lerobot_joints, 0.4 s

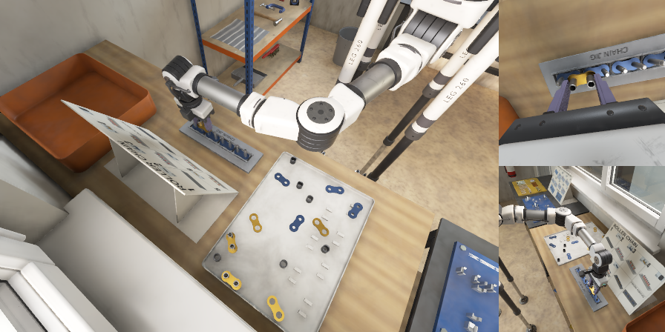R joints 10 80 89 79 91 89 90, 591 -456 868, -15 -1 -99, -1 100 0, 45. Torso joints 679. Base. Camera 928 -23 1473, -42 -30 -86, -58 81 0
{"j1.pos": 9.8, "j2.pos": 80.3, "j3.pos": 89.0, "j4.pos": 79.3, "j5.pos": 91.1, "j6.pos": 89.0, "j7.pos": 90.3, "grip.pos": 41, "t1.pos": 679.3, "forward.pos": 0.0, "left.pos": 0.0, "turn_left.pos": 0.0}

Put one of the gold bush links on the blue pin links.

{"j1.pos": 9.7, "j2.pos": 81.8, "j3.pos": 91.5, "j4.pos": 83.8, "j5.pos": 96.1, "j6.pos": 87.4, "j7.pos": 85.6, "grip.pos": 32, "t1.pos": 679.3, "forward.pos": -0.1, "left.pos": -0.2, "turn_left.pos": 0.0}
